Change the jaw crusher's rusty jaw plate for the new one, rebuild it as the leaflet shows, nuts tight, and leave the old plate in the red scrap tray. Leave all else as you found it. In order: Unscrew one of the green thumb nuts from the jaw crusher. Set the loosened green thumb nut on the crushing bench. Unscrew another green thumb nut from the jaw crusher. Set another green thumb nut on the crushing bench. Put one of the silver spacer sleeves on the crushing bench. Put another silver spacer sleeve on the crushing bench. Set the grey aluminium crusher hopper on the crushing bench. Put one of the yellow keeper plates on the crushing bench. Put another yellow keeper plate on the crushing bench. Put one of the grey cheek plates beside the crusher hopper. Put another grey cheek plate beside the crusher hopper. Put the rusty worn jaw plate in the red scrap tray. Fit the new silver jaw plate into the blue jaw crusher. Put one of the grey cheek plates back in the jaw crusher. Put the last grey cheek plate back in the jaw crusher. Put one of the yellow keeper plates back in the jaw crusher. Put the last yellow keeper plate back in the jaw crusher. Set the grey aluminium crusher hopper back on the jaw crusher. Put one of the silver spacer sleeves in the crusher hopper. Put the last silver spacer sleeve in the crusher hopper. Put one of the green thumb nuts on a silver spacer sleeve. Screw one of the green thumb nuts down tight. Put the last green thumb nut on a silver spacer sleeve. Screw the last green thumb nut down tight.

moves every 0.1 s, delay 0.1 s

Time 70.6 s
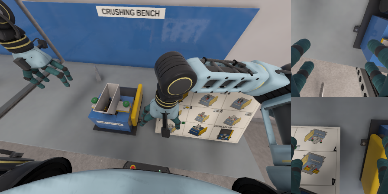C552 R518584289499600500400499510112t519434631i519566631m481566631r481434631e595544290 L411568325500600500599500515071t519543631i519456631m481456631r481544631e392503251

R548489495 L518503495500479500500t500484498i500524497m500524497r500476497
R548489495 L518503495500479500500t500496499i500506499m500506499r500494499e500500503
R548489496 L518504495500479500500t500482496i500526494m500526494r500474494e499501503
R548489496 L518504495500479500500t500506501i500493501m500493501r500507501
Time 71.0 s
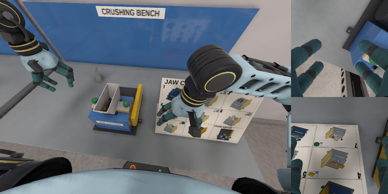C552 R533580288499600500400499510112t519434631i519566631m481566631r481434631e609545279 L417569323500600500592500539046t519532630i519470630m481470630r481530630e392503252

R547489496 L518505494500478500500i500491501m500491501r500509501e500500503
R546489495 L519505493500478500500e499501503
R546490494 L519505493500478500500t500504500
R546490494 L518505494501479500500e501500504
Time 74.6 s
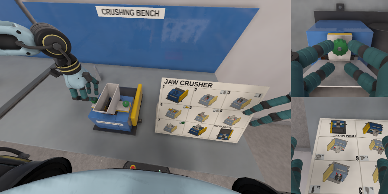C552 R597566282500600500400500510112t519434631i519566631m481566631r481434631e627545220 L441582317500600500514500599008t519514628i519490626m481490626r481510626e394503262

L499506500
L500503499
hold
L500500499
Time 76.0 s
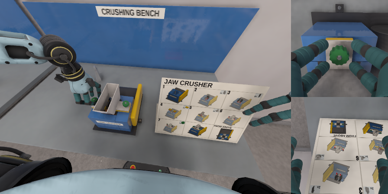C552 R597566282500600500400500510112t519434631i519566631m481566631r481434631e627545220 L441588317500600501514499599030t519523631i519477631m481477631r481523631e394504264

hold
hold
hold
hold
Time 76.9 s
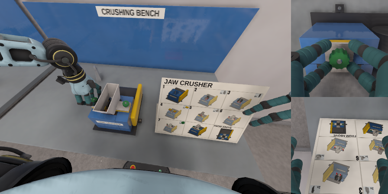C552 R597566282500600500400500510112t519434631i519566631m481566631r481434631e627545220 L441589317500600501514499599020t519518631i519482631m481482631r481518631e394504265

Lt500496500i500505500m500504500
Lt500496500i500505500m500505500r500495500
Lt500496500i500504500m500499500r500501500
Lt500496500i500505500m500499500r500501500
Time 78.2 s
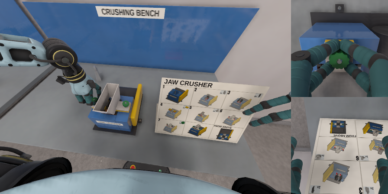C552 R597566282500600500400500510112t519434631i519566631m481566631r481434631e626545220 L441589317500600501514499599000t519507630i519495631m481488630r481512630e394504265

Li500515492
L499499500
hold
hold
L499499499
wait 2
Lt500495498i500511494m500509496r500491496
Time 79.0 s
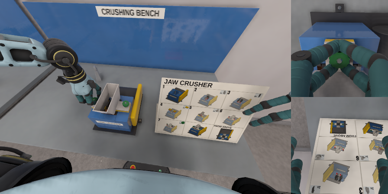C552 R597566282500600500400500510112t519434631i519566631m481566631r481434631e626545220 L441589317500600501513499599000t519504629i519497630m481491630r481509630e394504265

Lt500496498i500509495m500507497r500492497
Lt499497499i500509496m500507498r500493497
Lt499495498i500510495m500509497r500491496
Li500512494m500510495r500489495
Lt500493497i500513493m500512495r500487495
Lt500496498i500509496m500507497r500492497
Lm500507497
hold
Lt499494498i500511494m500509496r500490496
Lt499495498i500510495m500508497r500492496
Li500511494m500509496r500490496
Li500511495
L500499499i500510495m500508497r500491496
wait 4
L500500499500495500500
L500500499500491500500
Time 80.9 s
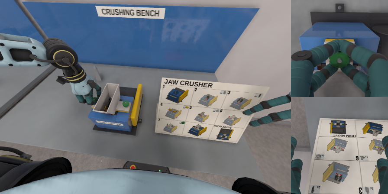C552 R597566282500600500400500510112t519434631i519566631m481566631r481434631e627545220 L442589317500600501512499599000t519503629i519497630m481491630r481509630e394504265

L500499499500487500500
L500499499500485500500
L499499499500485500500
L499499499500485500500r500492497
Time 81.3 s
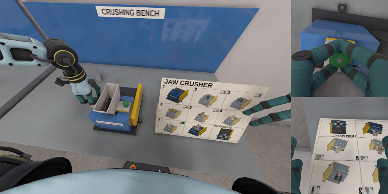C552 R597566282500600500400500510112t519434631i519566631m481566631r481434631e627545220 L442589317500600500496500600000t519504630i519498630m481491630r481509630e396502264

L500499499500485500500
L500499499500484500500
L500500500500485500500
L500500500500490500500
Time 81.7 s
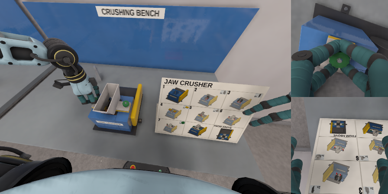C552 R597566282500600500400500510112t519434631i519566631m481566631r481434631e627545220 L442589317500600500479500598000t519504630i519498630m481491630r481509630e398501264

hold
Li500510495m500509496r500491496
L499499499500499500500t500494497i500512494m500511495r500490495
Lt500493497i500513493m500512495r500488495
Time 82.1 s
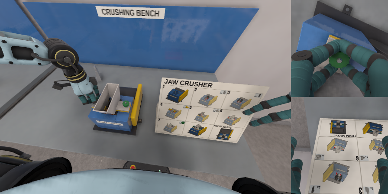C552 R597566282500600500400500510112t519434631i519566631m481566631r481434631e627545220 L442589317500600500474500597000t519504630i519497630m481491630r481508630e398500264

Lt499494497i500512494m500511495r500490495
Lt499495498i500510495m500508497r500492497
Lt499496498i500508496m500507497r500494497
Lt499501500i500501498m500503499r500497499
Lt499506501i500494500m500499500r500501500
Lt500508501i500491501m500498501r500503501
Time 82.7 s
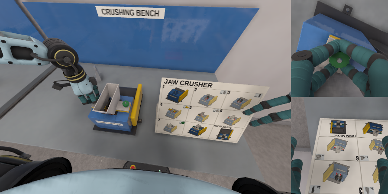C552 R597566282500600500400500510112t519434631i519566631m481566631r481434631e626545220 L441589317500600500474500597000t519505630i519496630m481490630r481509630e398500264

Lt500508501i500491501m500498501
L499500499t500505501i500492501
Lt500501501m500499501r500502501
Li500498500r500502501
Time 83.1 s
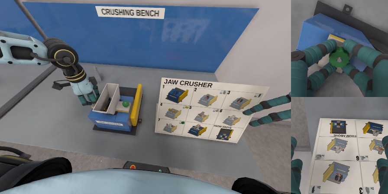C552 R597566282500600500400500510112t519434631i519566631m481566631r481434631e626545220 L441589317500600500474500597010t519513631i519487631m481489631r481511631e398500264

Lt500499500i500501500
Li500502500
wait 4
Lt500504500i500496500m500496500r500505500
Lm500495500r500506500
Li500497500m500495499r500506500
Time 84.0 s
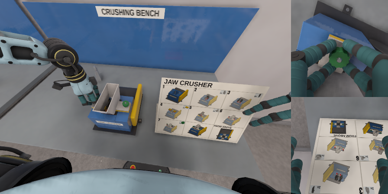C552 R597566282500600500400500510112t519434631i519566631m481566631r481434631e626545220 L441589317500600500474500597011t519513631i519487631m481487632r481514631e398500264

Lr500501500
L500500499500508500500m500500499e493507502
L500500499500523500500m500501500r500498500e485516504
L500500500500536499500
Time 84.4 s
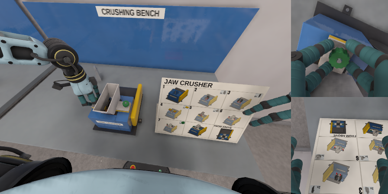C552 R597566282500600500400500510112t519434631i519566631m481566631r481434631e626545220 L441589317500600500479500598015t519516631i519485631m481483631r481517631e396502265

L499500500500543499500
L499500499500545499500
L500500499501546500500
L500500499501538500500
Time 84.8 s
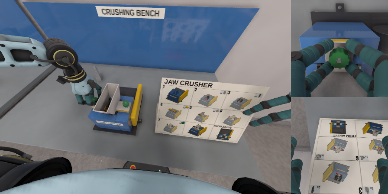C552 R597566282500600500400500510112t519434631i519566631m481566631r481434631e627545220 L441589317501600500527500596015t519516631i519485631m481484631r481516631e391508266

L500500499500524500500
L499500499500511500500
hold
hold
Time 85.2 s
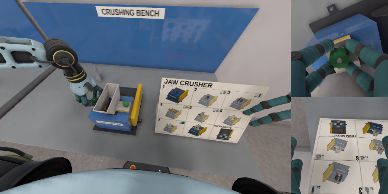C552 R597566282500600500400500510112t519434631i519566631m481566631r481434631e627545220 L441589317500600500552500585015t519516631i519485631m481484631r481516631e390510266

hold
Lt500495500i500505500m500504500r500494500
hold
Lt500495500i500505500m500504500r500494500
Lt500495500i500505500m500505500r500494499
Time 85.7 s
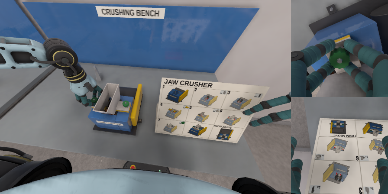C552 R597566282500600500400500510112t519434631i519566631m481566631r481434631e626545220 L441589317500600500552500585007t519511631i519489631m481487631r481512632e390510266

Lt500495500i500505500m500505500r500493499
Lt500495500i500505500m500505500r500493499
Lt500496500i500505500m500506500
Lm500506500
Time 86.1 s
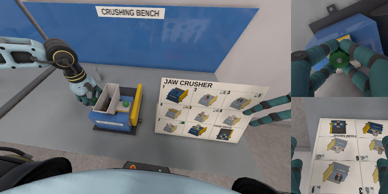C552 R597566282500600500400500510112t519434631i519566631m481566631r481434631e626545220 L441589317500600500552500585000t519507632i519492632m481490632r481509632e390510266

L499500499500497500500t500493497i500509496m500509496r500489495
L499500499500485500500t500489495i500515493m500515493r500483493
L499500500500470500500t500487493i500518490m500518490r500480490
L499499500500460500500t499486492i500521488m500520489r500478488
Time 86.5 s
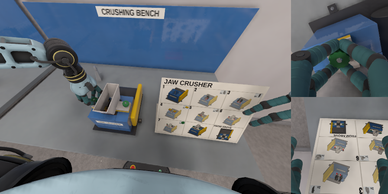C552 R597566282500600500400500510112t519434631i519566631m481566631r481434631e626545220 L442589317500600500540500592000t519504631i519495631m481493631r481506632e391508266

L499499499500455500500t499488494i500518490m500519490r500480489
L499498499500453500500i500519489m500520489
L499498499500455500500r500480489e507491498
L499498499501468500500t499489494
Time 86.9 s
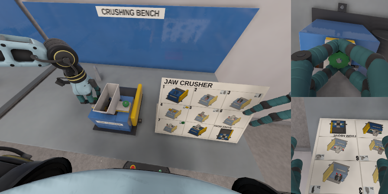C552 R597566282500600500400500510112t519434631i519566631m481566631r481434631e626545220 L442589317500600500489500599000t520503630i519496631m481493631r481505631e394504265

L499498499501482500500i500518490m500518490r500481489
Lt499491496i500515492m500515492r500484492
Lt499492496r500485492
Li500514493m500514493
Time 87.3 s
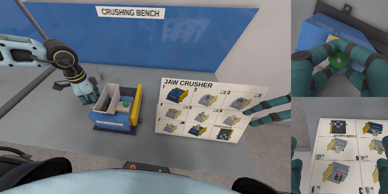C552 R597566282500600500400500510112t519434631i519566631m481566631r481434631e626545220 L442589317500600501473499596000t520502630i519495631m481493631r481505631e394504265

Lt499494497i500512494m500512494r500488494
Lt499496498i500510495m500510495r500490495
Lt499503500i500502498m500503498r500498498
Lt499510501i500493500m500495500r500507500
Lt499512501i500490500m500492500r500509500
Lt499512501i500489501m500492500r500510500
Lt499506500i500490500m500493500r500508500
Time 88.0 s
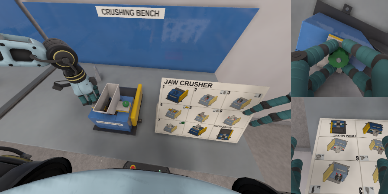C552 R597566282500600500400500510112t519434631i519566631m481566631r481434631e626545220 L442589317500600501473499596011t519514631i519487631m481486631r481513631e394504265

Lt500502500i500495500m500496500r500504500
Lt500499500i500499500m500499500r500501500
L500500499500508500500i500502500m500501500r500499500
L500500499500523500500
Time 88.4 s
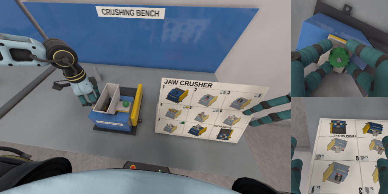C552 R597566282500600500400500510112t519434631i519566631m481566631r481434631e626545220 L442589317500600501475499597016t519515631i519483631m481483631r481517631e394504265

L500500499500536500500
L499500499500544500500r500499500
L499500499500546500500
L499500499500547500500
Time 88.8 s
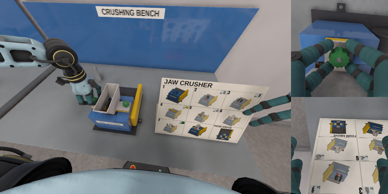C552 R597566282500600500400500510112t519434631i519566631m481566631r481434631e627545220 L442589317500600500520500598015t519515631i519485631m481484631r481515631e391508266

L500500499500539500500
L500500499500524500500
hold
hold
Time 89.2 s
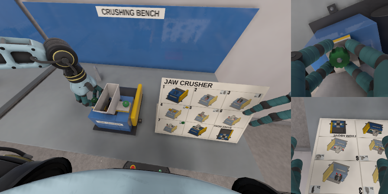C552 R597566282500600500400500510112t519434631i519566631m481566631r481434631e627545220 L442589317500600500552500586015t519515631i519485631m481484631r481515631e389511266

hold
hold
Lt500495500i500505500m500505500r500495500
hold
Lt500495500i500505500m500505500r500495500
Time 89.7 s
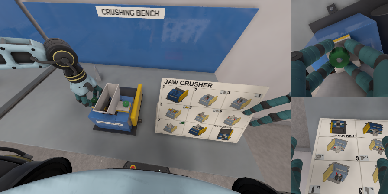C552 R597566282500600500400500510112t519434631i519566631m481566631r481434631e627545220 L442589317501600500552500585008t519512631i519488631m481487631r481512631e389511266

Lt500495500i500505500m500505500r500494500
Lt500495500i500505500m500505500r500494500
Lt500494500i500505500m500506500r500494500
Lt500498499i500502499m500502499r500497499
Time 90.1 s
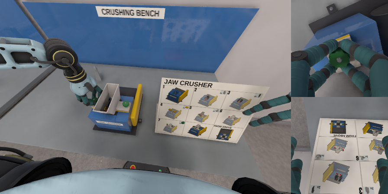C552 R597566282500600500400500510112t519434631i519566631m481566631r481434631e626545220 L442589317501600500552500585000t519507632i519491632m481491632r481508632e389511266

Lt500493497i500510496m500510496r500489495
L499500499500498500500t500488494i500518491m500518491r500482491
L499500499500485500500t500485493i500522489m500522489r500478488
L499499499500471500500
L499499499500460500500t499489494i500518490
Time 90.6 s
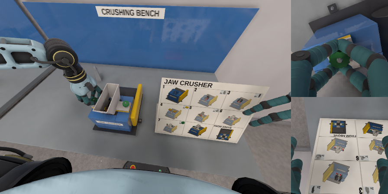C552 R597566282500600500400500510112t519434631i519566631m481566631r481434631e626545220 L442589317501600500540500592000t520502630i519495630m481495631r481505631e390510266

L499499500500455500500e507490497
L499499500500453500500
L498499500500455500500
L498499500500468500500
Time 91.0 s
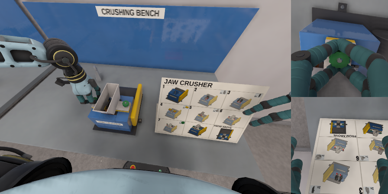C552 R597566282500600500400500510112t519434631i519566631m481566631r481434631e626545220 L442589317501600500488500599000t520502629i519495631m481495631r481505631e393506265

hold
hold
hold
hold
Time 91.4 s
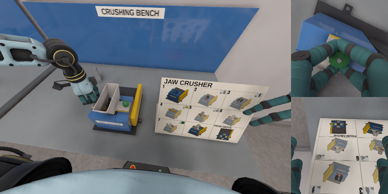C552 R597566282500600500400500510112t519434631i519566631m481566631r481434631e626545220 L442589317501600500473500596000t520502629i519495631m481495631r481505631e394504265

L499500499500500500500
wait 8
Lt499493497i500515492m500515492r500485492
Lt499502499i500505496m500504496r500496496
Lt499511501i500493500m500493500r500507500
Lt499513502i500489501m500490501r500510501
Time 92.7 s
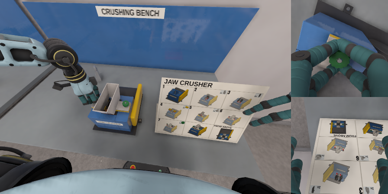C552 R597566282500600500400500510112t519434631i519566631m481566631r481434631e626545220 L442589317501600500473500596000t520505629i519494630m481493630r481507630e394504265

Lt499513502i500488501m500489501r500511501
Lt499507501i500490501m500491501r500510501
Lt499502500i500496500r500504500
Li500500501m500499500r500500499
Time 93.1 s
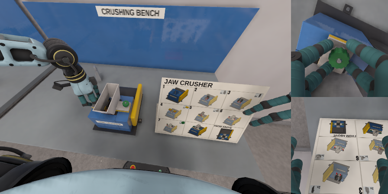C552 R597566282500600500400500510112t519434631i519566631m481566631r481434631e627545220 L442589317501600500473500596018t519517631i519483631m481483631r481517631e394504265

L500499499501509500500t500499500i500502500m500502500r500498500
L500499499501524500500t500499500
L499499499500537500500
L498499499500544500500
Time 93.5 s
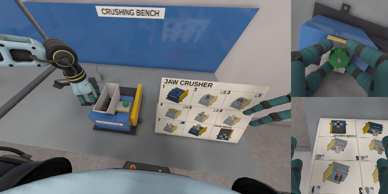C552 R597566282500600500400500510112t519434631i519566631m481566631r481434631e626545220 L442589317501600500495500600016t519516631i519484631m481484631r481516631e392506265

L499499500500546500500
L499500499500547500500
L500500499500538500500
hold
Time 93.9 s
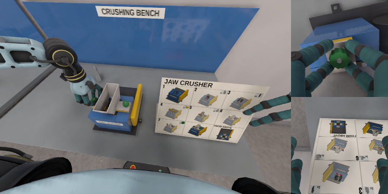C552 R597566282500600500400500510112t519434631i519566631m481566631r481434631e627545220 L441589317500600500545500589015t519515631i519484631m481485631r481515631e389510266

L500499499501510500500
hold
hold
hold
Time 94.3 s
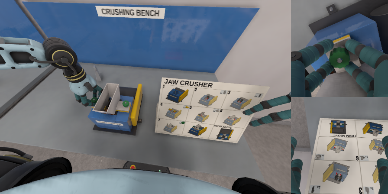C552 R597566282500600500400500510112t519434631i519566631m481566631r481434631e627545220 L441589317500600501553499585015t519515631i519484631m481485631r481515631e389511266

L499500499t500495500i500505500m500505500r500495500
hold
Lt500495500i500505500m500505500r500495500
Lt500495500i500505500m500500499r500494500
Lt500495500i500505500m500499500r500494500
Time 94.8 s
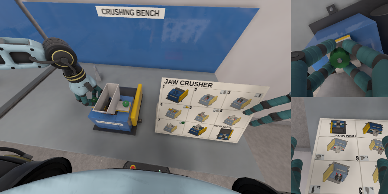C552 R597566282500600500400500510112t519434631i519566631m481566631r481434631e626545220 L441589317500600501553499585005t519510631i519489631m481488632r481512632e389511266

Lt500495500i500505500r500493499
Lt500499500i500501500m500502500r500497499
Lt500494497i500509496m500511496r500489495
L499500498500496500500t500489495i500516492m500518493r500481491
